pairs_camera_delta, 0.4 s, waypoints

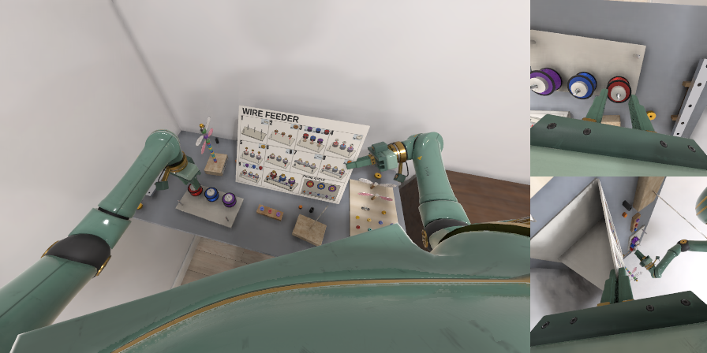R 291 -40 607, -90 25 35, -21 45 -87, 3. L -271 26 648, 0 53 85, -91 -36 22, 38. Base. Head -15 58. Camera 641, 0 -53 -85

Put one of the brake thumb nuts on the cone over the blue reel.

R: position x=+18 y=+4 z=-3 rotation rx=+0.1 ry=+0.2 rz=-0.1 grip=-3 | L: position x=+0 y=+0 z=+0 rotation rx=+0.4 ry=+0.1 rz=-0.1 | base forward=+0 left=+0 turn_left=+0.0 | head pan=+0.1 tilt=+0.0
